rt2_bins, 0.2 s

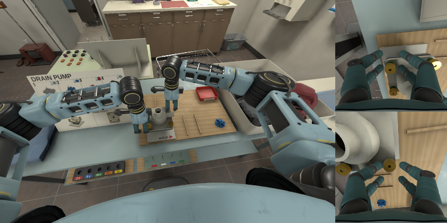R 487 -84 120, 0 0 -100, 99 -11 0, 33, tips 19 -25 131, 19 25 131, -19 25 131, -19 -25 131. L 387 60 120, -1 0 -100, 99 -11 -1, 34, tips 19 25 131, 19 -25 131, -19 -25 131, -19 25 131. Base. Head -9 54. Camera 126 -11 582, 57 -9 -82, -15 -99 0

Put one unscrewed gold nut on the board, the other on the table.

0 128 128 128 128 128 127 178 128 128 128 128 128 128 128 128 128 128 128 128 128 128 128 129 127 127 179 128 128 128 128 128 128 128 128 128 128 128 128 128 128 128 128 128
